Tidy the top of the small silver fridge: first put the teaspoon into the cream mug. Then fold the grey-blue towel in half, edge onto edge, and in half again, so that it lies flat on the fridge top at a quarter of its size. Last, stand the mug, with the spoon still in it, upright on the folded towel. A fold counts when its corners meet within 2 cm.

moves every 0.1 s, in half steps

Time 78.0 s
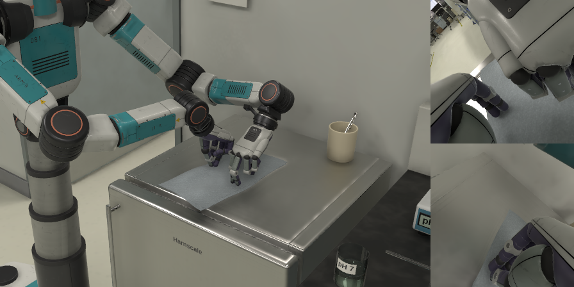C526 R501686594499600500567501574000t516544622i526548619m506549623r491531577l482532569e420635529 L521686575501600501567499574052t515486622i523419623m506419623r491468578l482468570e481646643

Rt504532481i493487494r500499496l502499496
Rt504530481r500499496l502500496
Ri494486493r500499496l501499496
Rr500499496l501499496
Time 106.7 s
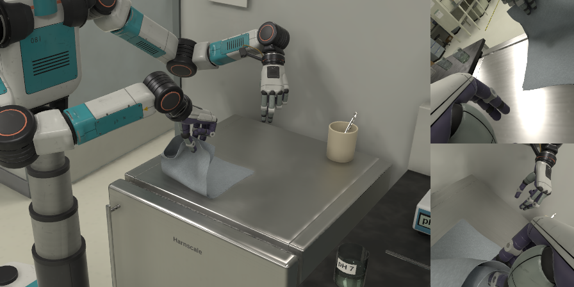C526 R491658564506599508564490576000t515538624i525551620m507552625r492529564l483531556e402624502 L538661618500600500503500600041t515480623i523425623m506425623r492469579l482468571e477640679

hold
hold
hold
hold
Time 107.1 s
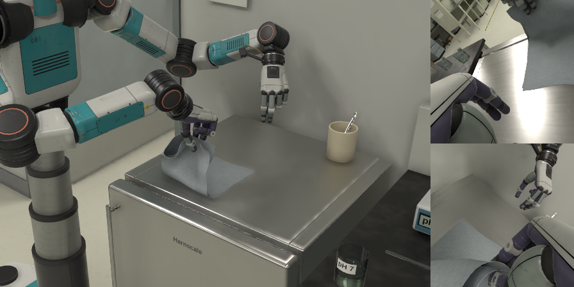C526 R491658564506599508564490576000t515538624i525551620m507552625r492529564l483531556e403624502 L538661618499600500503500600041t515480623i523425623m506425623r492469579l482468571e477640679

hold
hold
hold
hold
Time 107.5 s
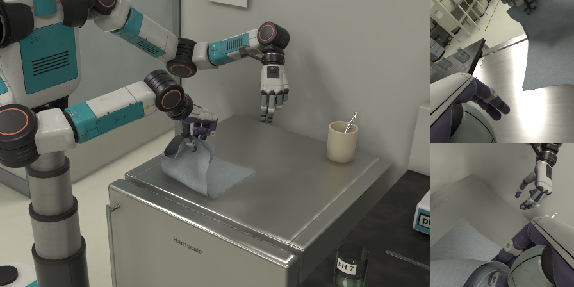C526 R491658564506599508564490576000t515538624i525551620m507552625r492529564l483531556e403624502 L538661618499600500503500600041t515480623i523425623m506425623r492469579l482468571e477640679

hold
hold
hold
R510508515491500506500e526486511
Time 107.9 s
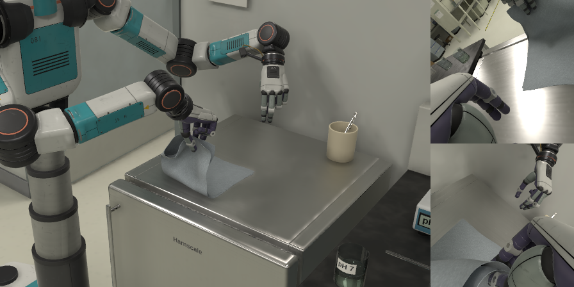C526 R491658564506600507564491576000t515538624i525551620m507552625r492529564l483531556e403624502 L538661618500600500503500600041t515480623i523425623m506425623r492469579l482468571e477640679

R523518530486500512500
R530524537481500516500
R530526537479500517500
R530526535480500515500
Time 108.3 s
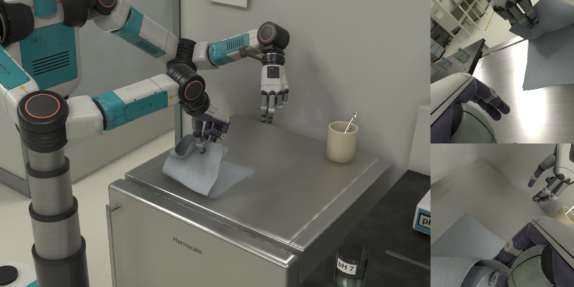C526 R496663570495600495564507576000t515538624i525551620m507552625r492529564l483531556e416620511 L538661618500600500502500600041t515480623i523425623m506425623r492469579l482468571e477640679

R527528534484500513500
R526530533486500512500
R525530531485500510500
R522532528487500510500e543480552
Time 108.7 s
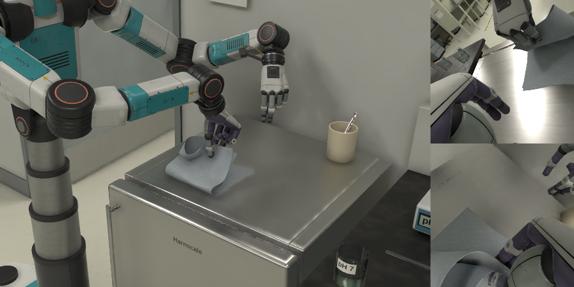C526 R503670578484597482563524574000t515538624i525551620m507552625r492529564l483531556e427618523 L538661618500600500503500600041t515480623i523425623m506425623r492469579l482468571e477640679

R520532528487500510500e537472550
R521530524488500507500e535482553
R518526523490500506500
R510516513493500505500
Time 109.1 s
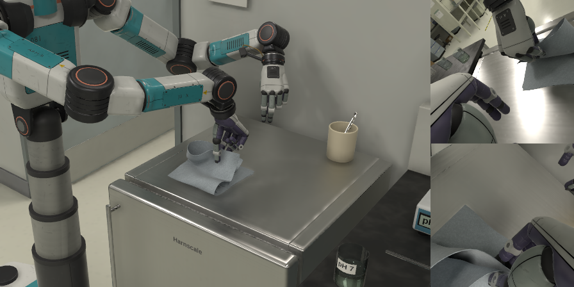C526 R506677583478594474561534572000t515538624i525551620m507552625r492529564l483531556e434614534 L538661618500600500502500600041t515480623i523425623m506425623r492469579l482468571e477640679

hold
hold
hold
hold
hold
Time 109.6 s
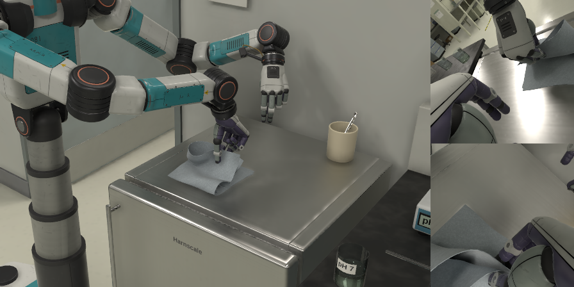C526 R506677583478594474561534572000t515538624i525551620m507552625r492529564l483531556e435614536 L538661618499600500503500600041t515480623i523425623m506425623r492469579l482468571e477640679

hold
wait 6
R506508509
R513518516498500501500
R516522519
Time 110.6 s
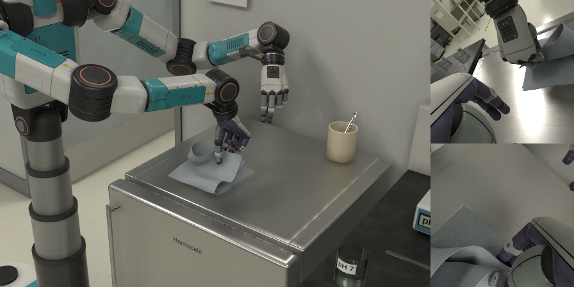C526 R508679584477594473561535571000t515538624i525551620m507553625r492529564l483531556e436615539 L538661618500600500503500600041t515480623i523425623m506425623r492469579l482468571e477640679

R516522519498500501500
R514522518499500503500
R513520516
R509510511498500501500
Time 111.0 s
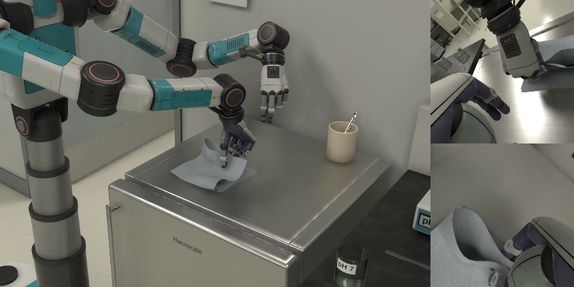C526 R511684588476593472560537571000t515538624i525551620m507553625r492529564l483531556e438616549 L538661618500600500503500600041t515480623i523425623m506425623r492469579l482468571e477640679

hold
Rt505538479
hold
hold
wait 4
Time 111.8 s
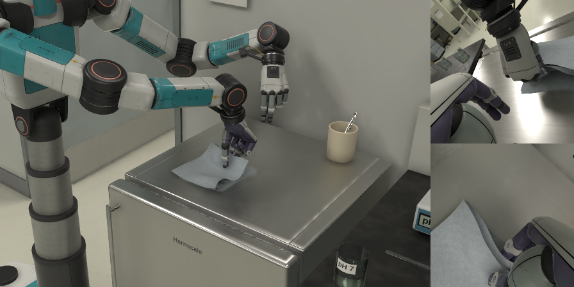C526 R512684589476593472560537571000t515538624i525551620m507553625r492529564l483531556e438616550 L538661618500600500503500600041t515480623i523425623m506425623r492469579l482468571e477640679

R508500503503492497500
R514498507505486496500
R509500507503490497500
R503500503
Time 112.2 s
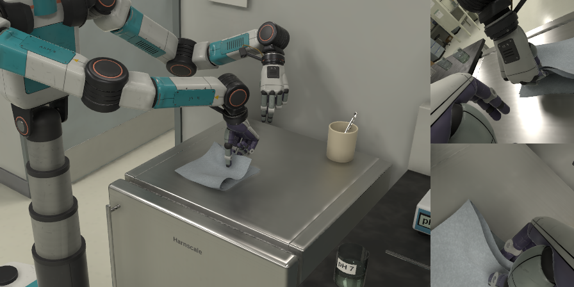C526 R514684590479594472556535575000t515538624i525551620m507553625r492529564l483531556e439615553 L538661618499600500503500600041t515480623i523425623m506425623r492469579l482468571e477640679

hold
hold
R502498504504500498500
R504498505507500495500t504531484i496491496m497484490r500500501l500500502
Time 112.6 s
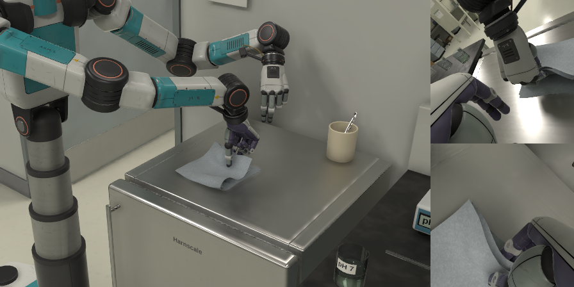C526 R514683590480594473556534576000t515538624i525551620m507553625r492529564l483531556e439615553 L538661618499600500503500600041t515480623i523425623m506425623r492469579l482468571e477640679

R505496507507500495500t501507494i499507501m499504497r500499505l500500505
R505496507507500495500t500484498i501523503m499521498r499501510l500500510
R506496509507500495500t500477499i500520502m499525498r499501507l500500507
R505496507507500495500t499476501i499520501m499519499r500501505
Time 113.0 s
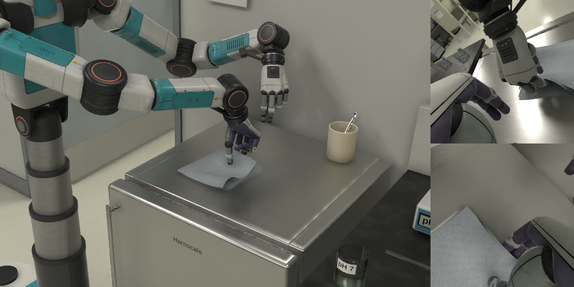C526 R516683592483596478557528577028t515527621i525570623m507571623r492529573l482531564e438616551 L538661618499600500503500600041t515480623i523425623m506425623r492469579l482468571e477640679

R505496507507500495500t500488500i499510500r500501503l500501502
R504496505507500495500t500496500m500502500r500501503l500501502
R505494507507500495500i500501500r500501503l500501506
R505496507505500496500l500501505
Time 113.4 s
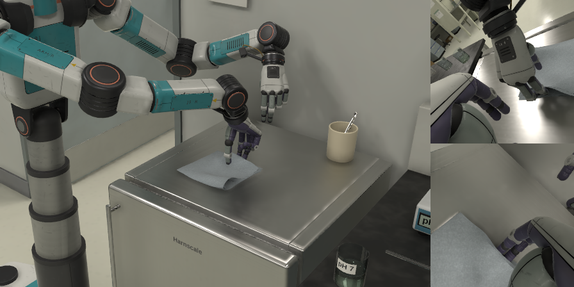C526 R517682593487598483558522579049t515516622i524579623m506579623r492531577l482532568e438617550 L538661618499600500503500600041t515480623i523425623m506425623r492469579l482468571e477640679

R502498506503500497500l500501502
R499498503l500500501
Rl500500501
hold
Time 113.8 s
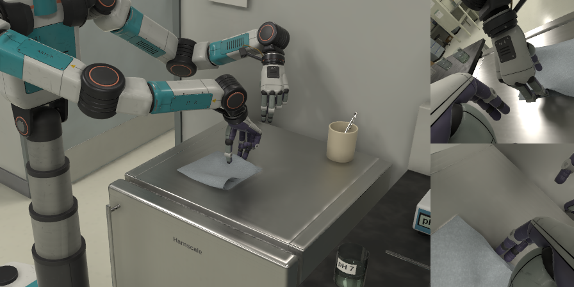C526 R517682594488598484558520579049t515516622i524579623m506579623r492531578l482532570e437618549 L538661618499600500503500600041t515480623i523425623m506425623r492469579l482468571e477640679

R501500502502500499500
R508500510507500495500
R515494516513500490500
R514476514516502487500e497496477
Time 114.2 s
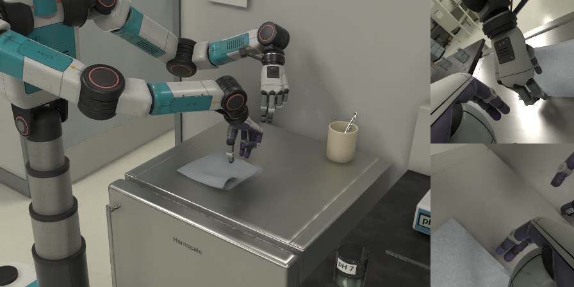C526 R519682596492599489559514580049t515516622i524579623m506579623r492531578l482532570e437619550 L538661618499600500503500600041t515480623i523425623m506425623r492469579l482468571e477640679

R510456504516506487500e495484455
R507448497513508490500e495482457
R505456496510506494500
R501474497
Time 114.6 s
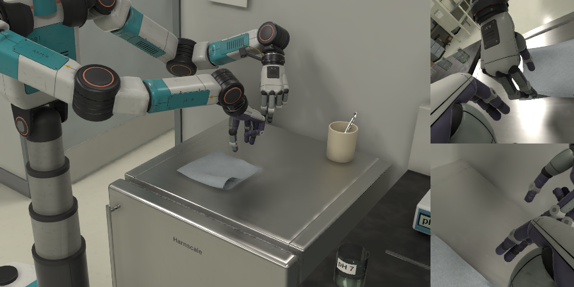C526 R521672597499600499563501578049t515516622i524579623m507579623r492531578l482532570e436616541 L538661618499600500503500600041t515480623i523425623m506425623r492469579l482468571e477640679

hold
hold
hold
R496500495502512499500
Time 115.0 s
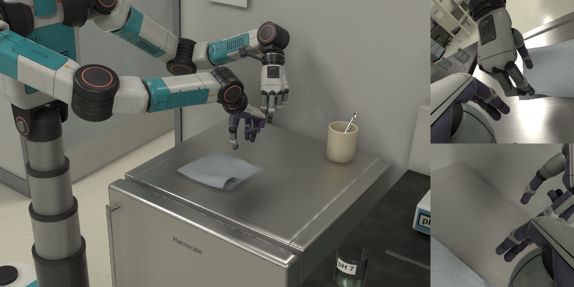C526 R521671597500600500564500577049t515516622i524579623m507579623r492531578l482532570e436616541 L538661618499600500503500600041t515480623i523425623m506425623r492469579l482468571e477640679

R491502489502524499500
R486504482500532500500
R484504481498534501500
R484502483500534500500
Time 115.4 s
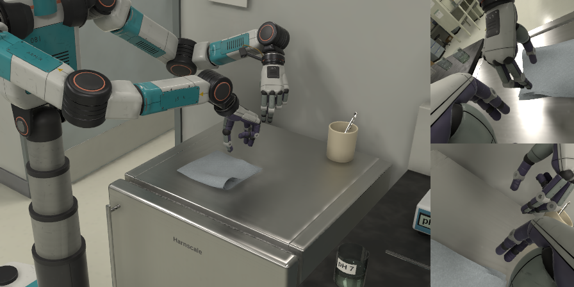C526 R519672593500600500578500562049t515516622i524579623m507579623r492531578l482532570e433616533 L538661618499600500503500600041t515480623i523425623m506425623r492469579l482468571e477640679

R486504482502536499500
R486504482500536500500e488498475
R484504483498536501500e490498480
R484504483500536500500e490504485
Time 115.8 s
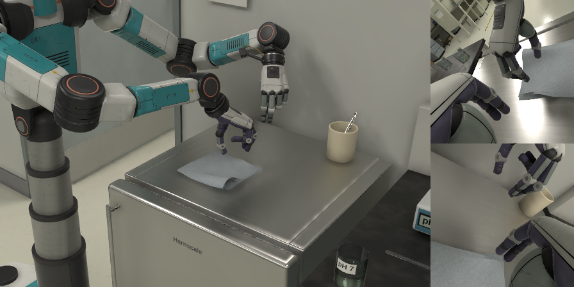C526 R516673589500600500593500536049t515516622i524579623m507579623r492531578l482532570e430616528 L538661618499600500503500600041t515480623i523425623m506425623r492469579l482468571e477640679

R484504481500536500500
R485504480501536502500
R486504482500536500500
R486504482500536500500
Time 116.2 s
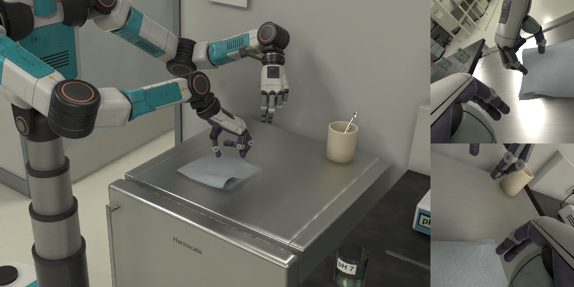C526 R512674585500600500600500509049t515516622i524579623m507579623r492531578l482532570e428619526 L538661618499600500503500600041t515480623i523425623m506425623r492469579l482468571e477640679

R484502483500536500500
R484504483500536500500
R486504482500536500500e499508503
R486504482500536500500
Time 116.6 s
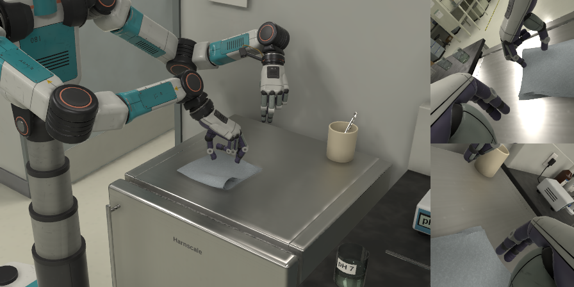C526 R509675580500600500598500482049t515516622i524579623m507579623r492531578l482532570e426622525 L538661618499600500503500600041t515480623i523425623m506425623r492469579l482468571e477640679

R484504483498536501500
R482510482499534503500
R482518477500534500500
R481528473500528500500
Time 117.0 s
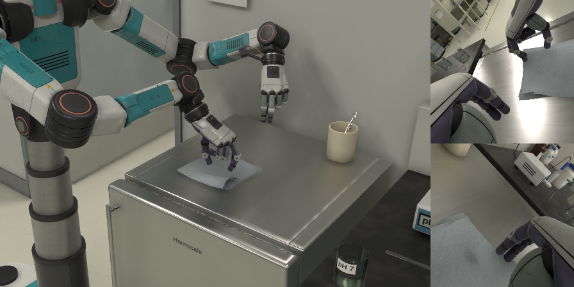C526 R506678576500600500590500457049t515516622i524579623m507579623r492531578l482532570e425625527 L538661618499600500503500600041t515480623i523425623m506425623r492469579l482468571e477640679

R479536474500522500500
R481536475500516500500e486516493
R482534477498512501500e485512491
R485522478e487508488
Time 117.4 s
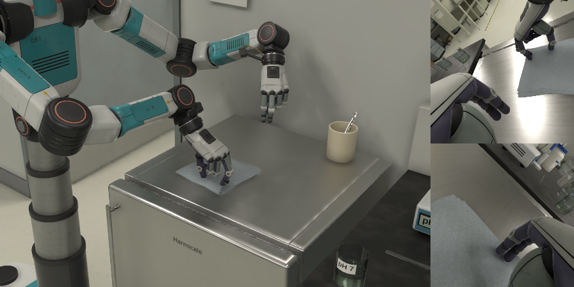C526 R502685571500600500585500447048t516516622i524579623m507579623r492531578l482532570e422629525 L538660618499600500503500600041t515480623i523425623m506425623r492469579l482468571e477640679

R487512484500502500500
R491510489
Rt498500501
R497508497m499501501
Rt497499501
Rt496499501
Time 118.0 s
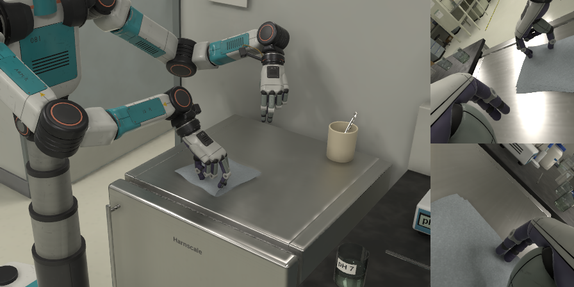C526 R501685569500600501585500447047t516517622i524579623m506579623r492531578l482532570e420629523 L538661618500600500503500600041t515480623i523425623m506425623r492469579l482468571e477640679

hold
R497506499m500501500
R498500501t496498500
R502498504500496500500m500501500
R506498510500492500500
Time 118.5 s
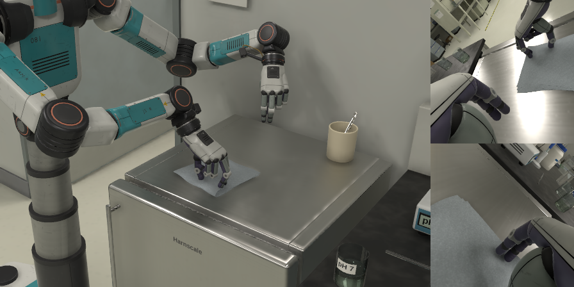C526 R501685570500600501585500448048t513516622i524579623m506579623r492531578l482532570e420629523 L538661618499600500503500600041t515480623i523425623m506425623r492469579l482468571e477640679

R510498513500488500500
R509498516500488500500
R506498510500492500500t501499500
Rt502500500m500499500
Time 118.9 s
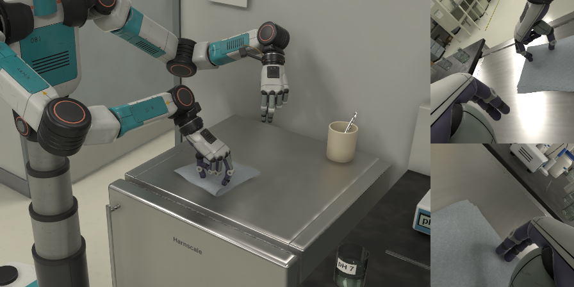C526 R503685572499600500589501454050t513515622i524579623m506580623r492531578l482532570e422629525 L538660618500600500503500600041t515480623i523425623m506425623r492469579l482468571e477640679

Rt502501500
Rt502501500
hold
hold
R496486495500504500500
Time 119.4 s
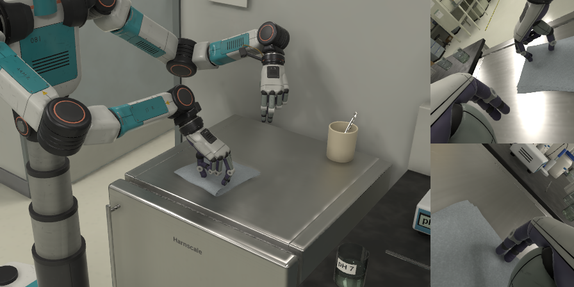C526 R502685572500600500589501454048t515516622i524579623m506579623r492531578l482532570e422629525 L538661618499600500503500600041t515480623i523425623m506425623r492469579l482468571e477640679

R492474486500508500500
R483476470500516500500
R473490455500524500500e483496474
R471504456500526500500
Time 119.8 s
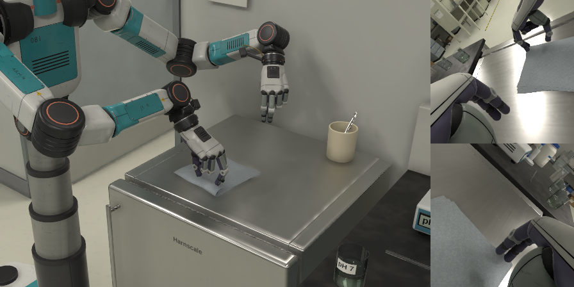C526 R498681565500600501581500442048t515516622i524579623m506579623r492531578l482532570e419628521 L538660618499600500503500600041t515480623i523425623m506425623r492469579l482468571e477640679

R476512462500522500500
R488520481498512501500
R499520498
R506514509500496500500
